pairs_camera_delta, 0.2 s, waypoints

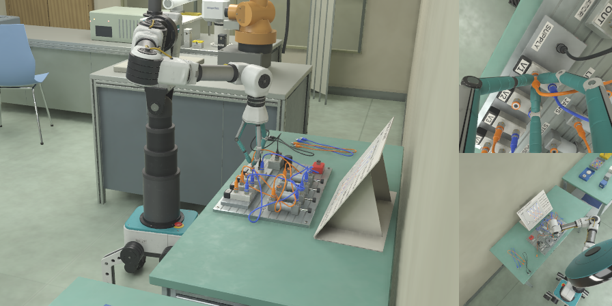R 80 28 1913, -3 92 40, 96 13 -23, 6, tips 0 -9 197, 8 5 198, -9 5 198. Base. Camera 787, 3 -93 -36

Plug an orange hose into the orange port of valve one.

position x=-1 y=+3 z=+2 rotation rx=-0.2 ry=+0.0 rz=+0.0 grip=+8 thumb thumb_x=+0 thumb_y=+14 thumb_z=-6 index index_x=-23 index_y=-13 index_z=-11 middle middle_x=+24 middle_y=-13 middle_z=-11 | base forward=+0 left=+0 turn_left=+0.0
